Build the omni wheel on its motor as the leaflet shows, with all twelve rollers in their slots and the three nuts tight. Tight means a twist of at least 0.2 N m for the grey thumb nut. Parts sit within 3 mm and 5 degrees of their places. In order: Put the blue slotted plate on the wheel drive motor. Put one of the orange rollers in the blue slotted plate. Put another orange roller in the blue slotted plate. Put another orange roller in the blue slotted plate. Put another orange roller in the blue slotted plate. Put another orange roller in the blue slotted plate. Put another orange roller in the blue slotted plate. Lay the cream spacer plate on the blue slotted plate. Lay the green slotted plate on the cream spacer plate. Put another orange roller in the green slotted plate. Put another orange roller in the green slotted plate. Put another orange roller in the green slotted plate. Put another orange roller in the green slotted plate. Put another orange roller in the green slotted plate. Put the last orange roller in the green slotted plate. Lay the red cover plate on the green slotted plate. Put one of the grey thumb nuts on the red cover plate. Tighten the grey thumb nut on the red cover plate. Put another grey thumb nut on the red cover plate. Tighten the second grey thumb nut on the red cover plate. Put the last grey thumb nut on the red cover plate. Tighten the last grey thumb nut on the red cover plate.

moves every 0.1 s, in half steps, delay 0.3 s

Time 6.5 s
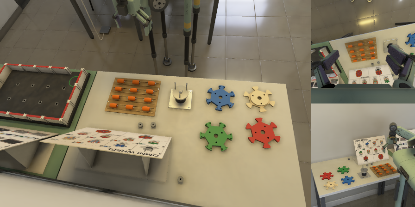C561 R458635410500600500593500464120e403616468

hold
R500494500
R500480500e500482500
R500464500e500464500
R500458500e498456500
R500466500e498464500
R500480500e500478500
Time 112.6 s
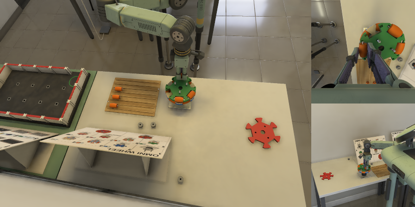C561 R506677381500600500483500401022e432623433

R500502500
R498504500
R498506502
R500508502
R500510502
R502512500
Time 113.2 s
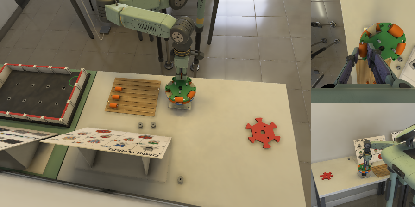C561 R505677381500600500483500401022e432623433

R502512500
hold
R500502502
hold
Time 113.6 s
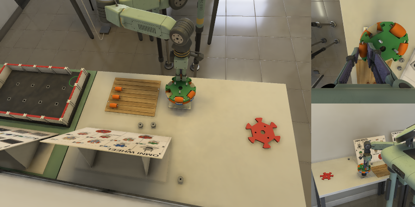C561 R505679381500600500483500401022e431624433

hold
R500500500500500500514
R500500500500500500505
hold
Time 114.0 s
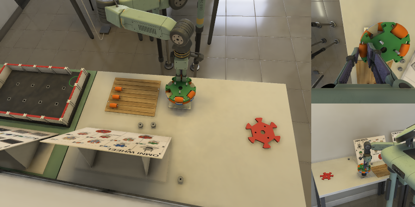C561 R505680381500600500483500401022e431625433

hold
R500498498
R498488498
R496474499
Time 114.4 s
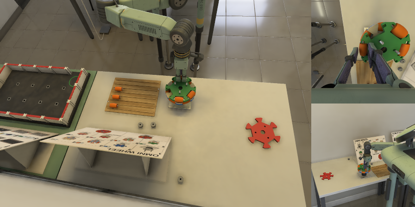C561 R505680381500600500483500401028e431625433

R479462502
R454460503500500500508
R418476503
R388496507
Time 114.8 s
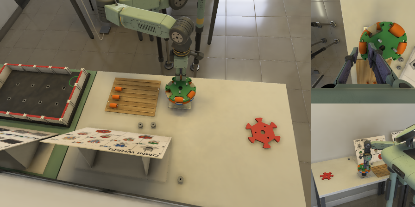C561 R505677381500600500483500401028e431624433

R371518510
R371532510
R374538508
R375536510
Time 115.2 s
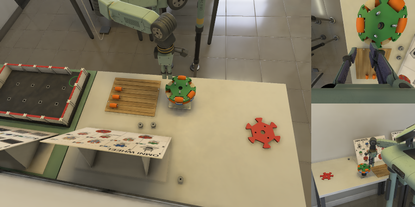C561 R487673382500600500483500401036e425624444

R371538510
R365540510
R368542507
R372542504
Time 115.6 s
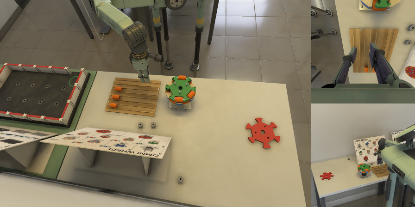C561 R460680384500600500483500401036e417632460

R391540503
R411536504
R440530502
R459530501
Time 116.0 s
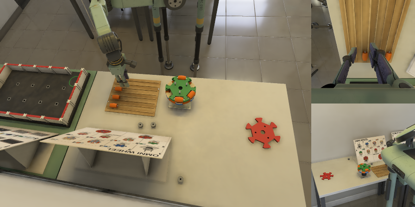C561 R434689385501600500483500401036e413638472

R481528502
R496524501
R502514500
hold
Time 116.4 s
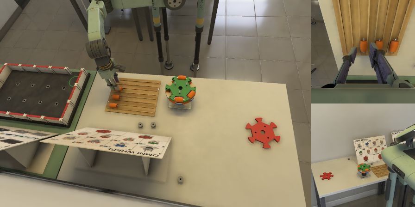C561 R422696386500600500483500401036e413642476

hold
R502508498
R505518497
R505522497
R503520497
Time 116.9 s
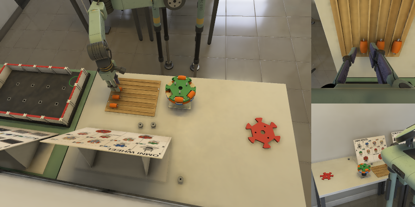C561 R422698386500600500483500401036e413644476

R502512498
R502506500500500500465
hold
hold
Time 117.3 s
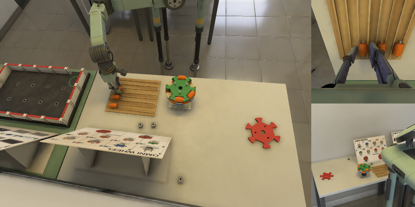C561 R422702386500600500483500401036e412645476

hold
hold
hold
hold
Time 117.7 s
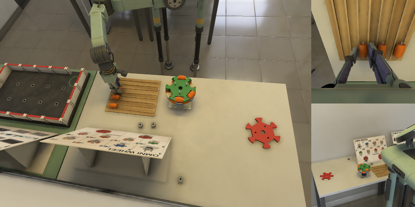C561 R423703386500600500483500401024e412646476

hold
hold
R500490498
R506478499500498500500
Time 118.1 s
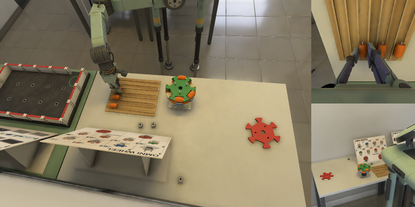C561 R423703386500600500483500401023e412646476

R529466496500490500500e501490488
R557460492500480500500
R587454486500468500500
R610450484502456500500
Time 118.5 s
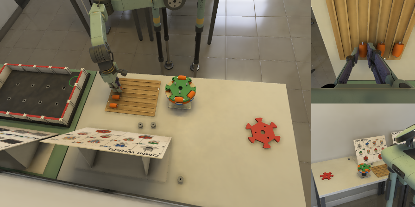C561 R423701386500600500484500401022e413645476

R624446483502448500500
R627450482500444498500
R627458482500446498500
R628460482500446498500
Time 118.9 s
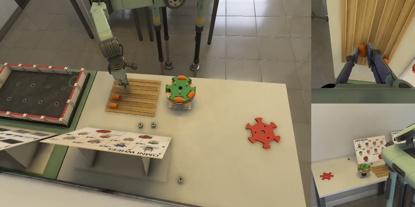C561 R439692383499600500505500400022e413641469

R624460483500446498500e534460425
R615458486500448498500e539448433
R599464488500450498500
R578472490500456498500
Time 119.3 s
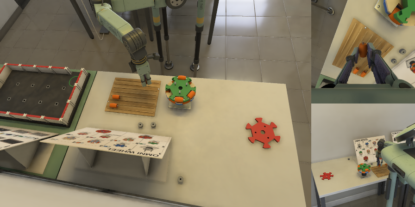C561 R466682380499600500543500410022e418635455

R557488494500470500500
R540502496500484500500
R519514498
R505520497500498498500
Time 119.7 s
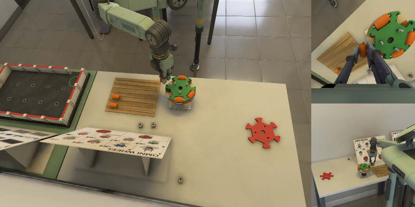C561 R487675377500600500572500430022e425628442

R498514500
hold
R500500500
hold
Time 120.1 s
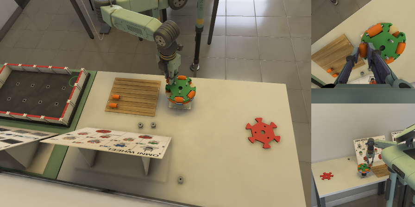C561 R492677377500600500577500436022e427628438

hold
R500502498
hold
R500506498
R500510500
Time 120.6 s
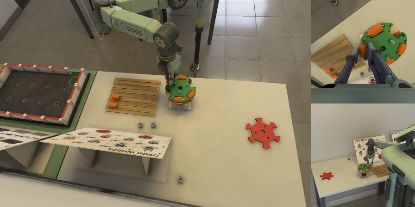C561 R492677377500600500577500436022e427629438

R500512500
R500512500
R500508500
hold
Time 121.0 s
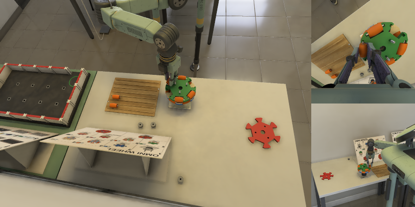C561 R492678376500600500577500436022e427629438

hold
R500500500500500500515
R500500500500500500505
hold
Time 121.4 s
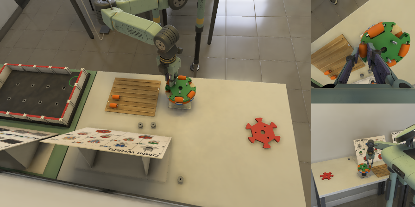C561 R492680376500600500577500436022e427630438

hold
hold
R500490500
R498476500
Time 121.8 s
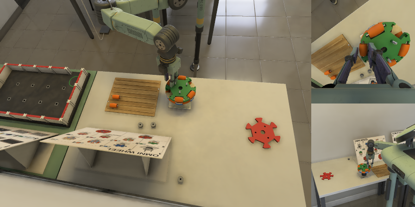C561 R492680376500600500577500436027e427630438

R480472500
R455478501500500500508
R422496502500510500500
R396512500500524500500
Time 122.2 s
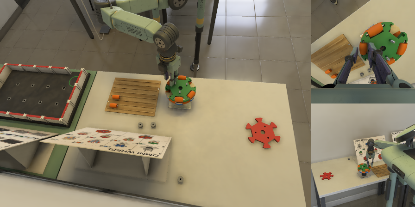C561 R492677376500600500577500436028e427629438

R378526499500546500500
R370530495500564502500
R366536494500574502500
R368542495500576502500
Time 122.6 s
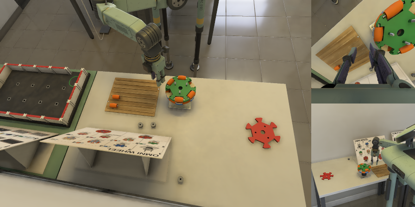C561 R474677376500600500569500428036e422630447

R375544494500576500500
R377542492500576500500
R393536494500560502500
R409534495500542502500
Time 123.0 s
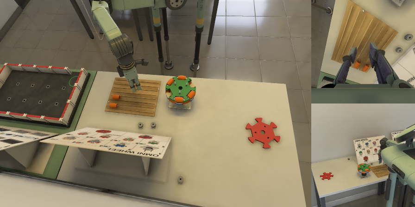C561 R447685375500600500524500403036e417633459

R431532496500522502500
R450530496500508502500
R474528499
R490524500
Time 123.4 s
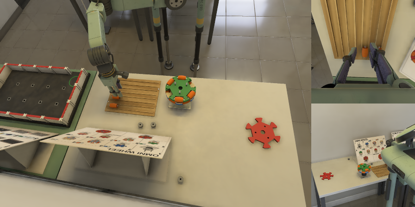C561 R426693374501600501485501401036e415636463

R498516500
hold
hold
hold
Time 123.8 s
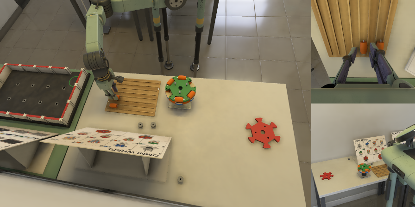C561 R421698374500600500484500401036e415639464

R500508498
R500516498
R498520498
R497518497
R498514500
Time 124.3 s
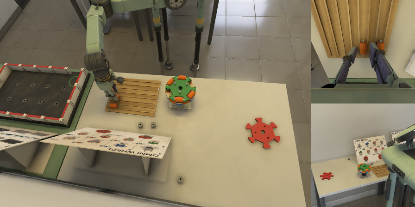C561 R421699373500600500484500401036e415640464

R500508500500500500465
hold
hold
hold
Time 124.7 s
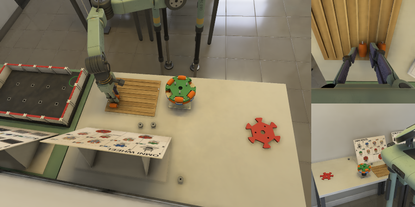C561 R420703373500600500484500401036e415642463

hold
hold
hold
hold
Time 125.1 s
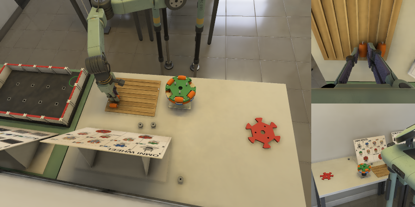C561 R420703373500600500484500401023e415642463

R500498500
R500488500
R506476501500502500500
R527466498498510500500
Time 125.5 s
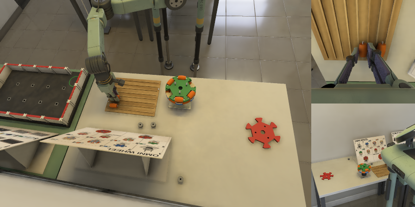C561 R420703373500600500484500401022e415642463

R557462494500520500500
R591456487500534500500
R614452481500546500500
R627446478500552500500
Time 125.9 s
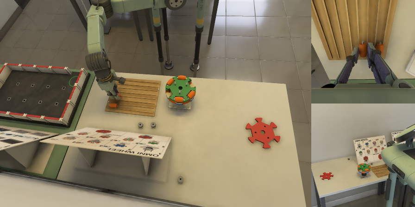C561 R424698373500600500479500402022e415640463

R631448479500554498500
R627452480500554498500
R625456481500554498500
R619458478500554498500
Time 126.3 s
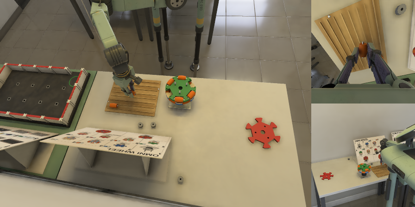C561 R447688369499600500449499414022e418633456

R614460475500554498500
R598466480500550500500
R581476486498544500500
R559490492498532498500
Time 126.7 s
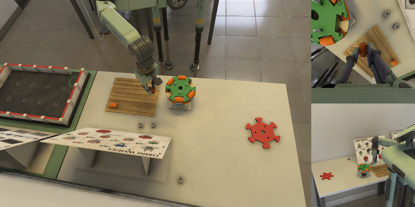C561 R473678365500600500420500440022e425624444

R538502494500518498500
R517512495500508500500
R505518497
hold
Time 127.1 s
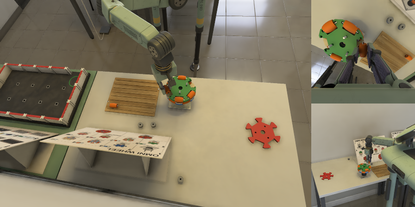C561 R488674363500600500407500463022e433618434

R498504500
hold
R500500500
hold
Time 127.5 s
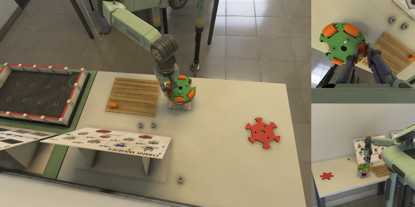C561 R489677362500600500406500466022e434619433

R500502500
R500504502
R500508502
R500510502
R500512502
R498512500
R498510500
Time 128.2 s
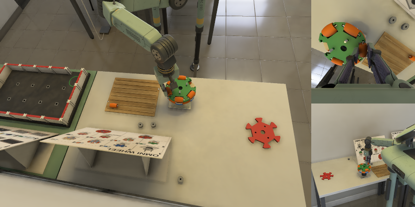C561 R489678362500600500406500465022e433619433

hold
hold
R500500500500500500515
R500500500500500500505
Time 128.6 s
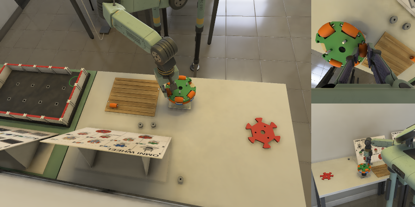C561 R489680362500600500406500465022e433620433

hold
R500490500
R500478500
R484472501500494500500
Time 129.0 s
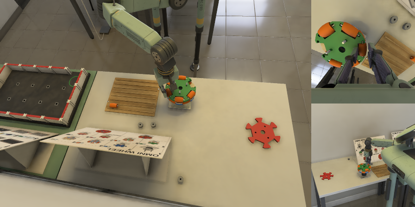C561 R489680362500600500406500465028e433620433

R461476500500486500508
R424494500500472500500
R394516500500460500500
R375530502500450500500
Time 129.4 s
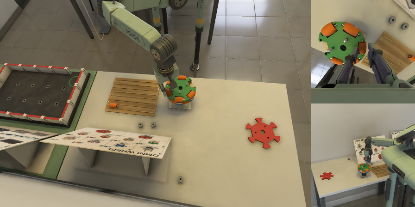C561 R488677362500600500407500464028e433619434

R369534501500446500500
R367536500500446500500
R372538497502444500500
R374540498500444502500
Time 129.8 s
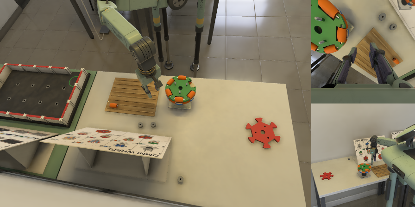C561 R469678362500600500419500441036e426623442

R376542498500444502500
R390538499500448502500
R406532501500452502500
R429528499500462502500
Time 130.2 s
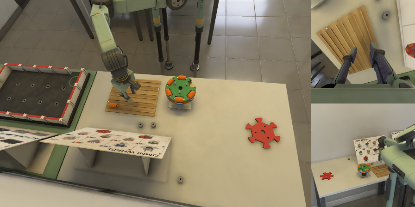C561 R442686362501600500448501415036e420631450

R449528499500476502500
R474528497500488502500
R490524498
R500514498
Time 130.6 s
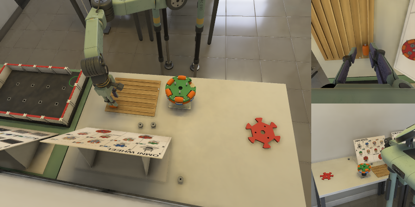C561 R422693362500600500479500402036e418637452

hold
hold
R500500500
hold
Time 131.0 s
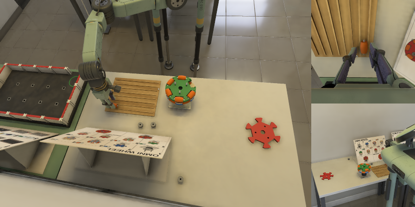C561 R418698362500600500484500401036e418639452

R500506498
R500514498
R500522498
R498522498
R498516498
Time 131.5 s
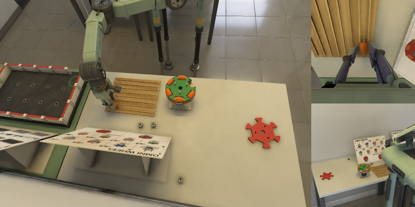C561 R419698362500600500484500401036e418639452

R498508498500500500465
hold
hold
hold
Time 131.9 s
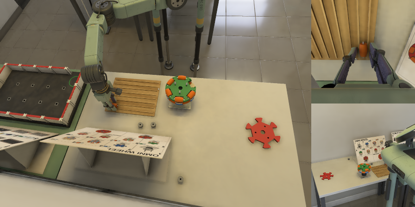C561 R418702361500600500484500401036e418641451

R500500500
hold
hold
hold
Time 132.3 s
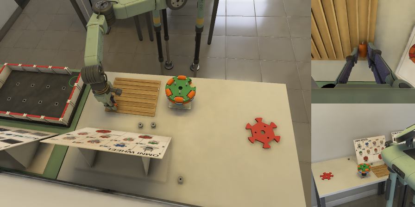C561 R418703361500600500484500401023e418642451

hold
R500492500
R502480500
R518470500500504500500
